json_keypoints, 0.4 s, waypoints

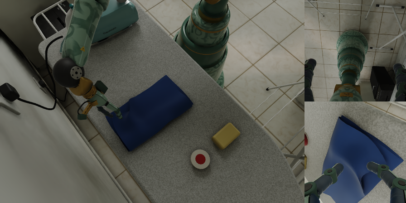R 179 -610 936, 57 17 -80, -69 -42 -58, 26, tips 0 -19 96, 0 18 97. L 357 -25 1144, 0 0 -100, 0 -100 0, 83, tips 0 50 96, 0 -49 97. Camera 383 -651 1533, -27 23 -94, 63 77 1
{"right": {"points": [110.9, -630.5, 1032.7, 195.3, -600.2, 949.6, 163.5, -619.5, 922.9], "thumb": [0.0, -18.6, 96.3], "index": [0.0, 18.1, 96.7]}, "left": {"points": [356.9, -25.3, 1263.7, 356.8, -76.6, 1143.6, 356.7, 26.6, 1143.8], "thumb": [0.0, 49.7, 96.4], "index": [0.0, -49.3, 96.7]}}

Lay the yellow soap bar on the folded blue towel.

{"right": {"points": [112.9, -629.2, 1035.4, 199.3, -598.2, 953.6, 162.0, -620.3, 923.1], "thumb": [0.0, -24.6, 96.3], "index": [0.0, 24.1, 96.7]}, "left": {"points": [357.3, -25.9, 1263.5, 357.1, -77.0, 1143.3, 357.0, 26.2, 1143.7]}}
